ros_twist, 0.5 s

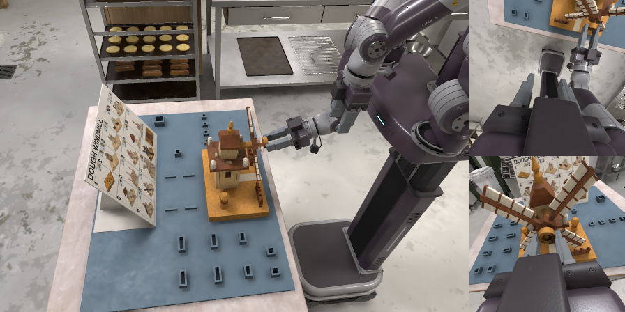R 454 3 1112, 92 0 -38, 0 -100 -1, 32. L 324 142 1323, 4 -1 -100, 1 -100 1, 50. Base. Camera 704 760 1914, -12 -66 -74, -99 13 5

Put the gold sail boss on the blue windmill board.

right_twist: {linear: {x: -0.088, y: -0.061, z: -0.034}, angular: {x: -0.04, y: 0.45, z: 0.10}}
right_gripper: {position: 0.024}
left_twist: {linear: {x: 0.051, y: -0.062, z: -0.095}, angular: {x: -0.18, y: -0.53, z: 0.15}}
left_gripper: {position: 0.050}
cmd_vel: {linear: {x: 0.000, y: 0.000}, angular: {z: 0.000}}
